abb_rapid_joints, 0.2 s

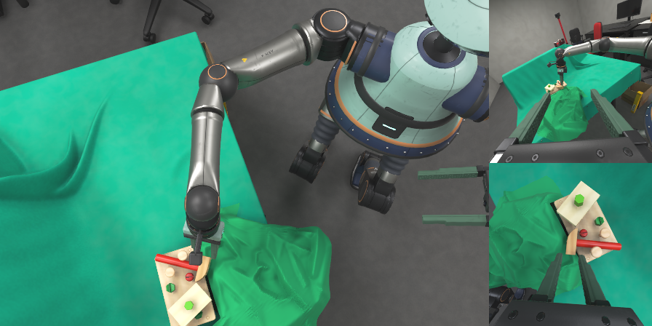R joints 95 40 -85 65 -93 80 13, 624 -286 173, 32 9 -94, 21 -98 -2, 32. L joints 70 46 -21 127 -81 72 -2, 365 68 419, 36 -87 -34, -93 -29 -24, 80. Torso joints 211. Camera 646 -168 1137, -26 -13 -96, -43 90 0
T_ROB_R: MoveAbsJ [94.8,40.1,-84.9,64.9,-93.5,79.8,12.7], vmax, fine, tool0;
T_ROB_R: g_MoveTo 31.9;
T_ROB_L: MoveAbsJ [70.4,45.8,-20.7,127.4,-80.6,72.4,-2.4], vmax, fine, tool0;
T_ROB_L: g_MoveTo 80.0;
Set_torso [210.8];

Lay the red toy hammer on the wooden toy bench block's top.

T_ROB_R: MoveAbsJ [98.5,40.8,-83.8,65.6,-92.3,84.5,12.8], vmax, fine, tool0;
T_ROB_R: g_MoveTo 41.2;
